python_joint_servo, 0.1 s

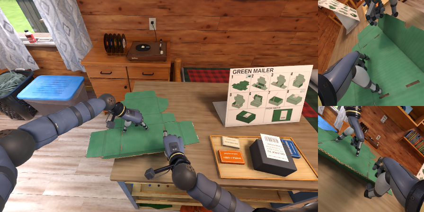R joints -7 24 -41 127 -35 -68 55, 431 -119 43, 41 -3 -91, 91 -6 41, 30, tips 16 16 107, 16 78 108, 6 43 75, -10 41 66, -21 39 59. L joints 70 17 -93 60 110 -53 -64, 570 4 16, 0 2 -100, 7 100 2, 71, tips 15 12 123, 15 -105 124, 7 -43 74, -10 -40 66, -22 -39 59. Torso joints 759. Base. Head -13 46. Camera 129 -18 631, 68 -15 -72, -22 -98 0
right.servo_j([-0.114, 0.412, -0.711, 2.221, -0.609, -1.182, 0.965])
right.gripper.move(0.030)
right.move_thumb(0.016, 0.016, 0.107)
right.move_index(0.016, 0.078, 0.108)
right.move_middle(0.006, 0.043, 0.075)
right.move_ring(-0.010, 0.041, 0.066)
right.move_little(-0.021, 0.039, 0.059)
left.servo_j([1.219, 0.294, -1.616, 1.052, 1.922, -0.919, -1.114])
left.gripper.move(0.071)
left.move_thumb(0.015, 0.012, 0.123)
left.move_index(0.015, -0.105, 0.124)
left.move_middle(0.007, -0.043, 0.074)
left.move_ring(-0.010, -0.040, 0.066)
left.move_little(-0.022, -0.039, 0.059)
torso.move(0.759)
base.move(0.000, 0.000, 0.000)
head.move(-0.218, 0.803)

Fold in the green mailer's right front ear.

right.servo_j([-0.111, 0.413, -0.708, 2.217, -0.603, -1.179, 0.966])
right.move_thumb(0.015, 0.015, 0.107)
right.move_middle(0.006, 0.044, 0.075)
right.move_ring(-0.010, 0.041, 0.065)
right.move_little(-0.021, 0.040, 0.059)
left.servo_j([1.190, 0.272, -1.609, 1.003, 1.918, -0.912, -1.146])
left.move_ring(-0.010, -0.040, 0.065)
left.move_little(-0.021, -0.039, 0.060)
